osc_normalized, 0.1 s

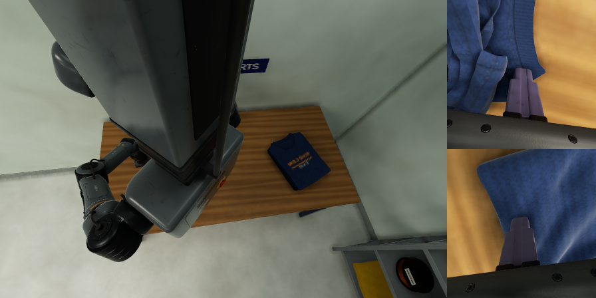R 294 -228 57, 0 -1 -100, -76 65 0, 0. L 405 -31 21, 0 0 -100, 64 77 0, 0. Base. Camera -174 143 1271, 20 -40 -89, -82 -57 8

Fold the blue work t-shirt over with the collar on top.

[0.000, 0.000, 0.000, 0.000, 0.000, 0.000, 1.00, 0.000, 0.000, -0.012, 0.000, 0.000, 0.000, 1.00, 0.000, 0.000, 0.000]
